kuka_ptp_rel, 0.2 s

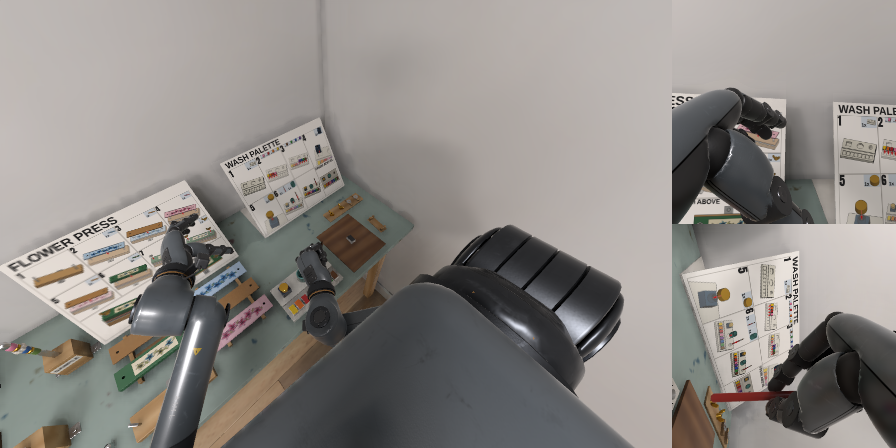R joints -9 40 -58 111 -69 -85 62, 404 -223 950, 43 -72 -54, 87 18 46, 0, tips 17 33 123, 24 53 125, 6 44 70, -13 40 62. L joints 2 16 -39 117 -20 -44 82, 548 -7 1073, 42 -64 -65, -91 -29 -30, 96, tips 17 13 122, 29 -106 123, 6 -107 125, -18 -107 121. Torso joints 788. Base. Camera 108 -47 1535, 48 -38 -79, -62 -78 0

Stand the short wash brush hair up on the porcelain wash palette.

R: PTP_REL {A1 1.27, A2 0.21, A3 -2.30, A4 -2.17, A5 -0.78, A6 1.77, A7 -2.11}
L: PTP_REL {A1 0.09, A2 -0.05, A3 -0.05, A4 0.04, A5 -0.01, A6 -0.16, A7 -0.02}
